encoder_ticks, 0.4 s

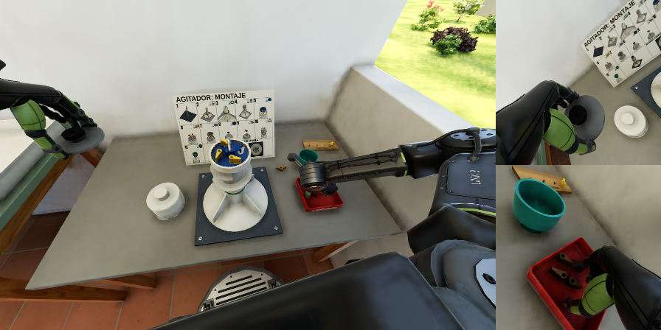R joints 84 63 -120 123 45 -93 147, 358 -360 13, 0 0 -100, 26 -97 0, 33, tips 15 14 125, 15 80 126, 6 43 74, -10 40 66, -21 39 59. L joints 119 67 -87 117 90 -83 42, 435 257 360, 0 -1 -100, -98 17 0, 80, tips 15 -3 125, 20 -99 126, 5 -97 126, -12 -94 121, -28 -95 107. Torso joints 330. Camera 96 -19 582, 62 -16 -77, -25 -97 0
3007,2760,679,3451,2557,987,3720,33,15,14,125,15,80,126,6,43,74,-10,40,66,-21,39,59,3404,2810,1056,3383,3067,1104,2529,80,15,-3,125,20,-99,126,5,-97,126,-12,-94,121,-28,-95,107,330

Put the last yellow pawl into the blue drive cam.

3038,2785,696,3475,2577,965,3686,32,15,14,125,15,80,126,6,43,74,-10,40,66,-21,39,60,3404,2810,1056,3383,3067,1104,2529,65,16,-25,125,19,-90,128,6,-86,126,-12,-93,122,-28,-96,107,330
